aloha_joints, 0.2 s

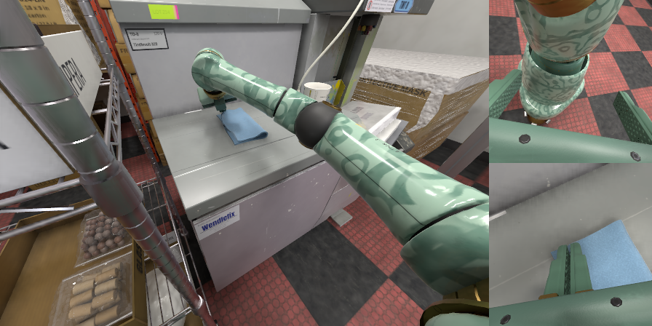R joints 113 21 -69 56 71 -102 -103, 836 -280 888, 58 -36 -73, -34 -92 18, 3. L joints 71 145 -75 136 -71 122 -172, 153 355 874, -38 -75 -53, -91 40 9, 110. Torso joints 88. Camera 270 -43 1124, 67 -39 -63, -51 -86 0
[1.235, 2.539, -1.311, 2.375, -1.238, 2.122, -3.006, 1.00, 1.964, 0.374, -1.211, 0.974, 1.238, -1.788, -1.804, 0.02, 0.088]

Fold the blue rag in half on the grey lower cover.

[1.235, 2.538, -1.311, 2.375, -1.238, 2.122, -3.005, 1.00, 1.965, 0.376, -1.209, 0.978, 1.241, -1.794, -1.802, 0.23, 0.088]
